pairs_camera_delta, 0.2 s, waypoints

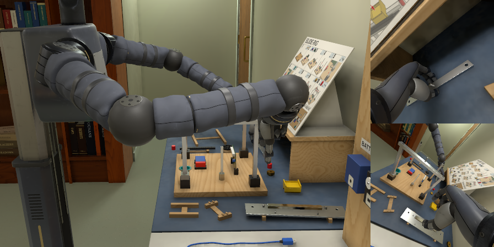R 199 64 897, 3 89 46, 1 -46 89, 41, tips 15 8 125, 15 86 126, 6 43 74, -10 40 66, -22 39 59. L 299 80 1456, 3 95 31, -100 5 -6, 17, tips 15 -29 125, 24 -61 126, 6 -62 126, -10 -40 66, -21 -39 59. Base. Camera 1362, -2 -95 -30

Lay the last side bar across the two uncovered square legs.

R: position x=+0 y=+0 z=+0 grip=-1 thumb thumb_x=+0 thumb_y=+0 thumb_z=+0 index index_x=+0 index_y=+0 index_z=+0 ring ring_x=+0 ring_y=+0 ring_z=+0 little little_x=+0 little_y=+0 little_z=-1 | L: position x=+0 y=-2 z=-1 rotation rx=-0.2 ry=+0.2 rz=+0.3 grip=-16 thumb thumb_x=+1 thumb_y=-12 thumb_z=-4 index index_x=-1 index_y=+4 index_z=-2 middle middle_x=+0 middle_y=+6 middle_z=-3 ring ring_x=+0 ring_y=+0 ring_z=-2 little little_x=+0 little_y=+0 little_z=-2 | base forward=+0 left=+0 turn_left=+0.0
